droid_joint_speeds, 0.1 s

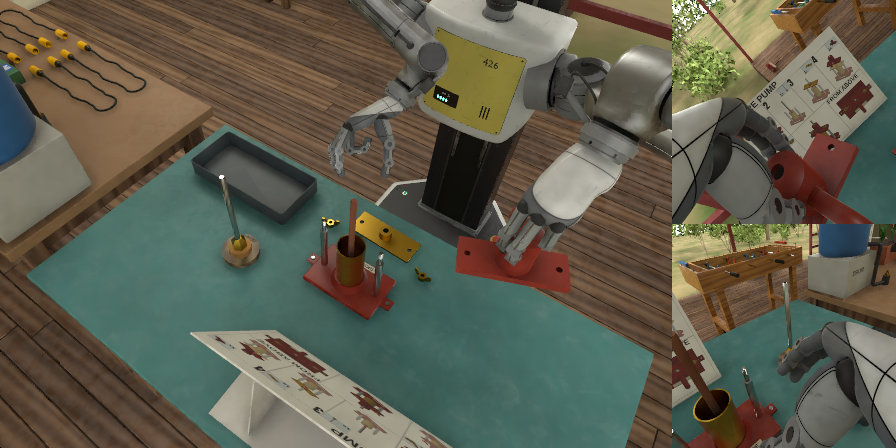R joints 128 44 -98 126 -104 87 -2, 516 -38 211, 53 34 -78, 54 -84 0, 70, tips 12 8 134, 26 93 135, 7 94 135, -11 44 71. L joints 85 73 -38 89 -95 95 -155, 612 288 356, 0 -1 -100, -98 17 0, 43, tips 14 -21 134, 26 -79 136, 8 -80 136, -11 -47 60. Torso joints 530. Base. Camera 1078 298 878, -50 -36 -79, -59 81 1

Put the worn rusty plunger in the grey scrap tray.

[0.04, 0.57, -0.01, -0.28, -0.15, -0.67, -1.10, 0.51, 0.005, 0.033, 0.000, 0.000, -0.035, 0.000, 0.000, -0.035, 0.000, 0.000, 0.000, 0.000, 0.00, 0.00, 0.00, 0.00, 0.00, 0.00, 0.00, 0.73, 0.000, 0.000, 0.000, 0.000, 0.000, 0.000, 0.000, 0.000, 0.000, 0.000, 0.000, 0.000, -0.002, 0.000, 0.000, 0.00]
